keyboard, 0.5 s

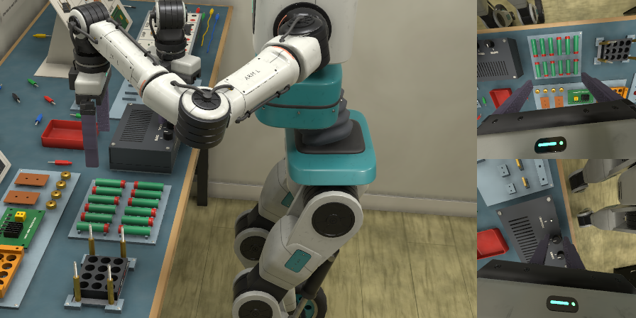R -122 898 1606, 0 100 0, 89 0 -46, 36. L -250 819 1364, 0 100 0, -1 0 -100, 128. Base. Camera 984, 2 53 85, 100 -4 0

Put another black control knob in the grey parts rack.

R> x36
